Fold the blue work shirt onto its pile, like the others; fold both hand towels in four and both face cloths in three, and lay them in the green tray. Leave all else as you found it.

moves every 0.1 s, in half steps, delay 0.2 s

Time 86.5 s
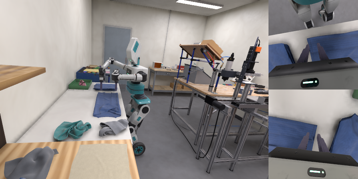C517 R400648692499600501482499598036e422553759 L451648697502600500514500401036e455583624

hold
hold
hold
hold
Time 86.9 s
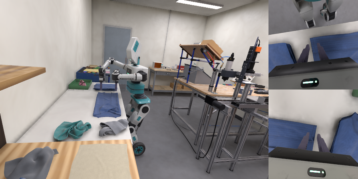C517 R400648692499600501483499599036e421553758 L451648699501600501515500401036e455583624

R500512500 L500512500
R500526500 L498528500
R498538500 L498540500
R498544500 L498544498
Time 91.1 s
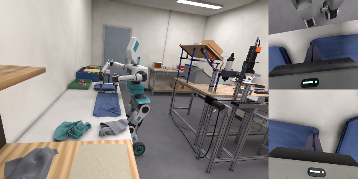C517 R400660692499600500483500599006e419559756 L450661699501600500514500401004e456589624

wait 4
R499506504
hold
hold
R500508502
hold
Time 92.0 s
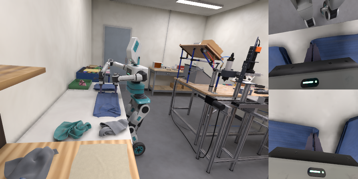C517 R400660692499600500483500599006e419559756 L450661699501600500514500401004e456589624

hold
R501500504 L500498500
R501492504 L500490500
R500480502502500498500 L500480500
R500472500 L500472500500498500500
R500470498 L500470500
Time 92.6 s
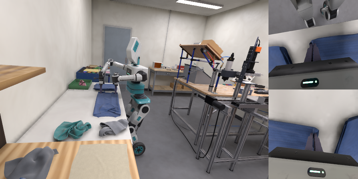C517 R400658692499600501483499599006e419558757 L450658699501600501514501401004e456588624

R500472500 L500472502
R500476502 L498478502498500498500
R500484502 L498486502
R500492500502502500500 L500494502
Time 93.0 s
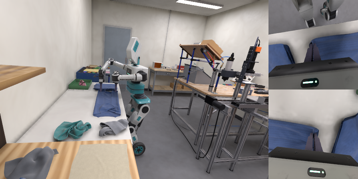C517 R400652692499600501483499599006e420555758 L450652699502600500515500401004e456586624

hold
hold
L500500500
hold
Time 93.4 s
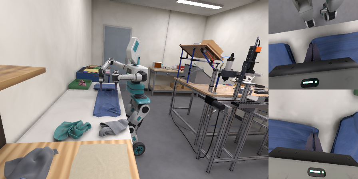C517 R400651692499600502484498599006e420555757 L450651699502600500515500401004e456585625

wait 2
R500486502 L500484502506500501500
R497468504502498500500 L501466504510500501500
R497450504506498501500 L501452504512500502500
R497442506506500501500 L501444504514500502500
R499438506506500499500 L499440506514498502500
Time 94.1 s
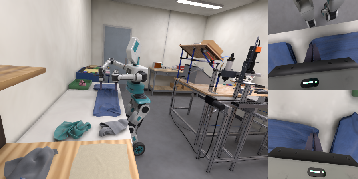C517 R399646693499600503483497599006e421552758 L450646699501600505514505401004e456583621

R499438506506500499500 L501438508516500502500
R499438506508500501500e513466494 L501438506516500502500
R497438506506500501500e513466494 L499438506516500504500
R497438506506500501500 L499438508516500504500
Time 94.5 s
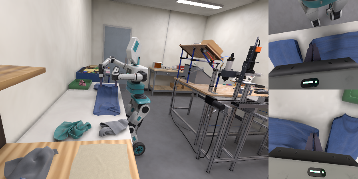C517 R399633694499600507484493598006e424545758 L450633701499599516514516402003e456580616

R499440508506498501500 L501440510514500502500
R499440508506498501500 L499440508514500502500
R499440508506500501500 L497438508514500502500
R499440506506500501500 L499438508512500500500
